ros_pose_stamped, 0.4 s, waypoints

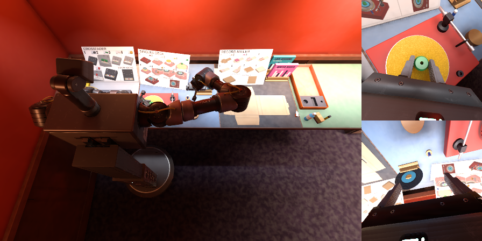R 428 -460 256, 42 0 -91, 0 100 0, 110. L 390 -124 119, 46 -45 -77, -70 -71 0, 36. Base. Camera -271 -370 1273, 41 1 -91, 1 -100 -1
right_pose: {position: {x: 0.4279, y: -0.4604, z: 0.2564}, orientation: {x: 0.000, y: 0.976, z: -0.001, w: 0.217}}
right_gripper: {position: 0.1100}
left_pose: {position: {x: 0.3903, y: -0.1240, z: 0.1186}, orientation: {x: 0.869, y: -0.358, z: 0.316, w: 0.130}}
left_gripper: {position: 0.0359}
base: {forward: 0.0000, left: 0.0000, turn_left: 0.000}

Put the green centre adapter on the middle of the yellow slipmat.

right_pose: {position: {x: 0.4282, y: -0.4603, z: 0.2563}, orientation: {x: 0.000, y: 0.976, z: -0.001, w: 0.217}}
left_pose: {position: {x: 0.3913, y: -0.1231, z: 0.1028}, orientation: {x: 0.868, y: -0.359, z: 0.318, w: 0.128}}
left_gripper: {position: 0.0000}
base: {forward: 0.0001, left: 0.0000, turn_left: 0.000}
